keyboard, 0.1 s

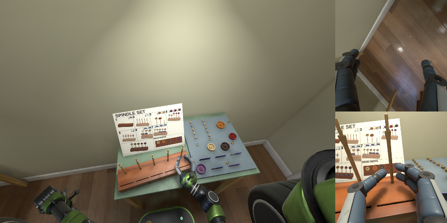R 87 750 300, -19 0 98, 98 0 19, 18, tips 0 -18 146, 12 17 147, -12 17 147. L -595 976 125, -33 91 25, 67 42 -61, 126, tips 0 75 145, 12 -74 147, -12 -74 147. Base. Head -9 49. Camera 1657, 0 75 66, 100 0 0

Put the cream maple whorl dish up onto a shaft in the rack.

R> s2
